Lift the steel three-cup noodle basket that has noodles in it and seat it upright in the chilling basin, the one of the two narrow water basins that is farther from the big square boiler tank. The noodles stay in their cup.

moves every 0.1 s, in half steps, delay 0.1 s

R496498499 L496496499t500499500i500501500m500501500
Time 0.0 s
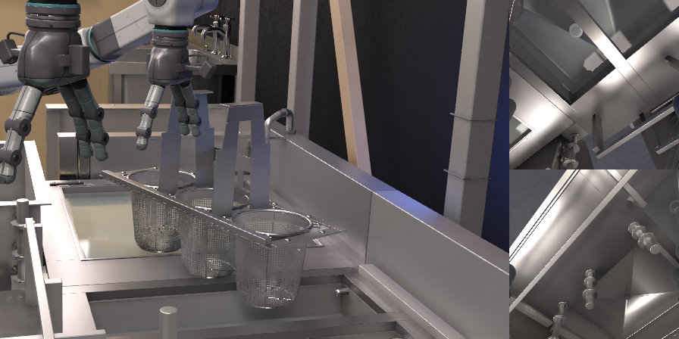C514 R450554478500600500546500589126t500425646i512574647m488574647e379535425 L472568586500600500454500411126t500575645i512426647m488426647e408548643

L497494503500498500500t500494500i500506500m500506500
L497488512499494497500t500488500i500512500m500512500
L498476527498490495500t500489500i500511500m500511500
L499464545494482493500t500490500i500511500m500511500
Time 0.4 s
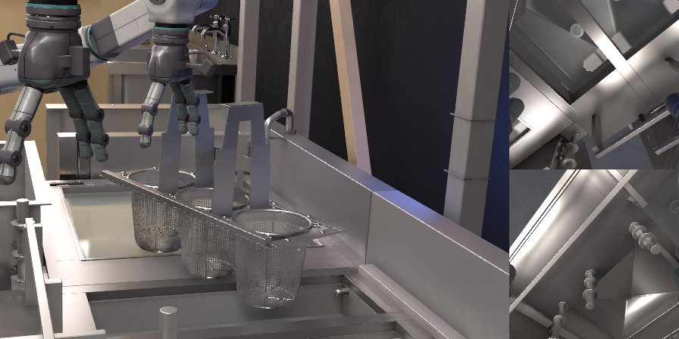C514 R450554478500600500546500589126t500425646i512574647m488574647e379535425 L473567588501600499457500410114t500566646i512435647m488435647e407547644

L500456565492474493500t500493500i500511500m500511500
L501452584492470493500t500495500i500511500m500511500
L500456595494466493500t500495500i500509500m500509500e436440520
L502464596495466496500t500494500i500504500m500504500e438432509
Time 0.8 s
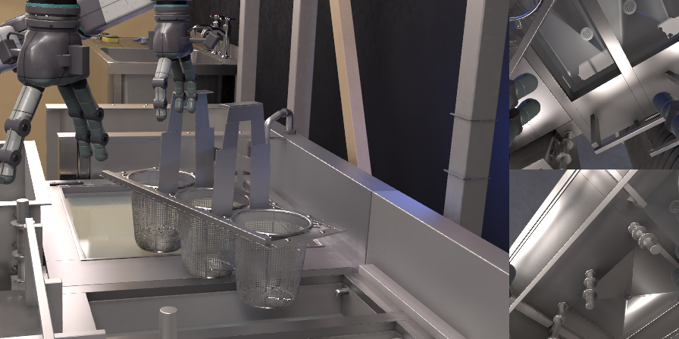C514 R450554478500600500546500589126t500425646i512574647m488574647e379535425 L474558603506600495475496403092t500557646i512448647m488448647e396538649

L505470601496464500500t500492500i500503500m500503500e448430501
L504478603497464501500t500499500i500503500m500503500e468456498
L504482607499466502500t500490500i500512499m500512499e479460494
L505486612502466505500t500499500i500501500m500501500e492464488
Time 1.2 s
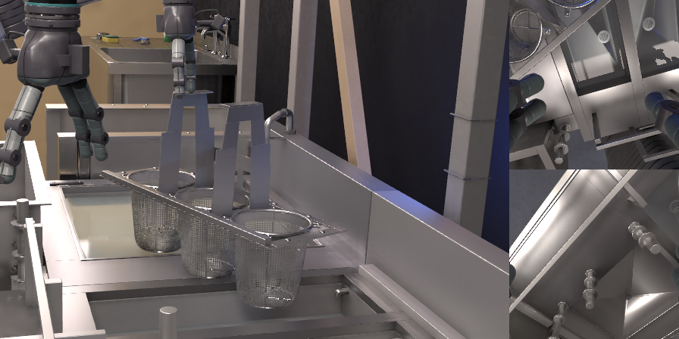C514 R450554478500600500546500589126t500425646i512574647m488574647e379535425 L475553625508599494501494400082t500552646i512453647m488453647e384524650

L506488613502464505500t500493500i500503500m500503500e509476489
L507490606502464505500t500501499i500495500m500495500
R496496499 L507496606504464506500
L505502610504464506500
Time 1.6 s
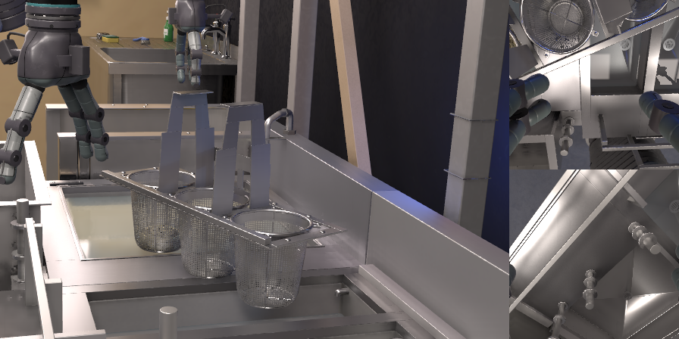C514 R450554478500600500546500589126t500425646i512574647m488574647e379535425 L478551650504600496528495404075t500547646i512455647m488455647e383519648

L503506609504466506500
L505506605505466504500
L505506595505468504500
L503504579504472501500
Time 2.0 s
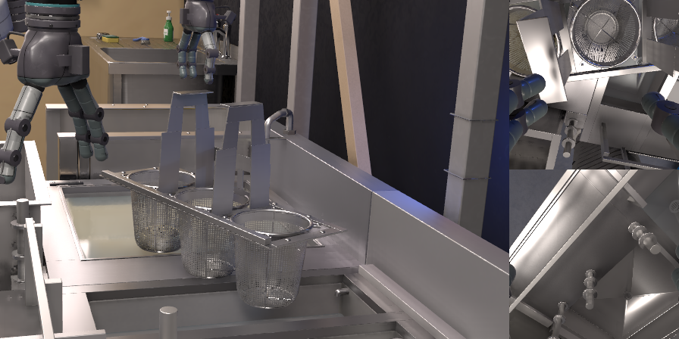C514 R450554478500600500546500589126t500425646i512574647m488574647e379535425 L479553674501600499552499415078t500548645i512453646m488453646e391518646

L500504558503480499500
L498502538503488499500
L497500518502494501500
hold
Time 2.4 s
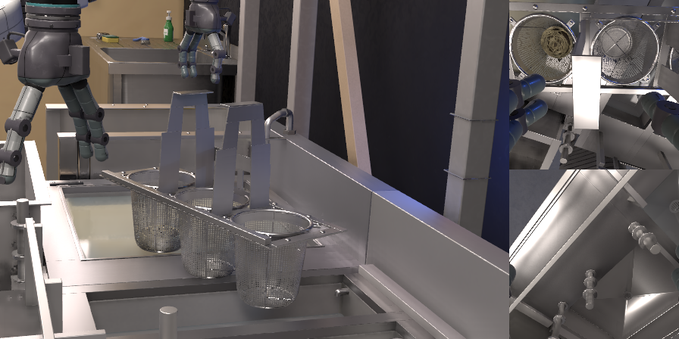C514 R450554478500600500546500589126t500425646i512574647m488574647e379535425 L480554685500600500563500422078t500548645i512453646m488453646e399519642

L496498499
L494496498501500498500
hold
hold
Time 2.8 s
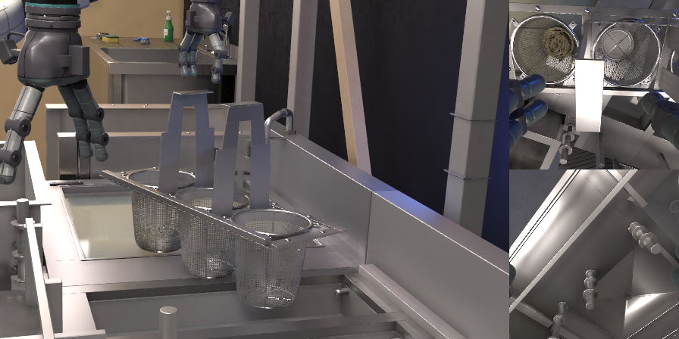C514 R450554478500600500546500589126t500425646i512574647m488574647e379535425 L480554686500600500564500423078t500548645i512453646m488453646e400519642

hold
hold
hold
L493496495
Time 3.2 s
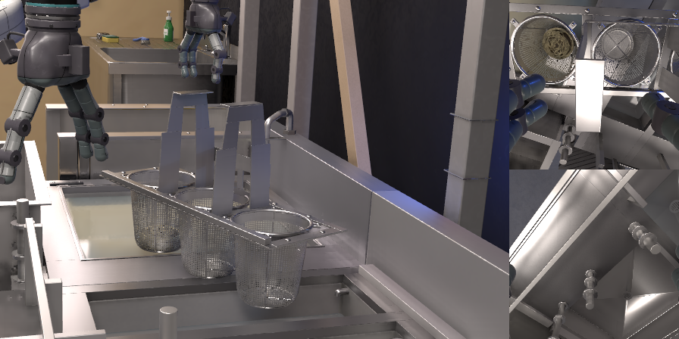C514 R450554478500600500546500589126t500425646i512574647m488574647e379535425 L481554686500600500564500423078t500548645i512453646m488453646e400519642

L491494494
hold
hold
hold
